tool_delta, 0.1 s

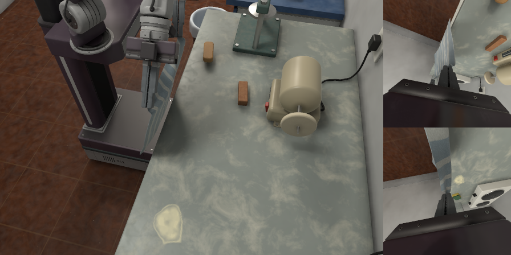R -105 558 482, -13 75 -65, 98 1 -18, 2. L -40 558 746, -3 67 -74, 100 1 -4, 2. Camera 772, 0 81 59, 100 0 0

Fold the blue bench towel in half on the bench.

R504541510499499500498 L503539513499500500498
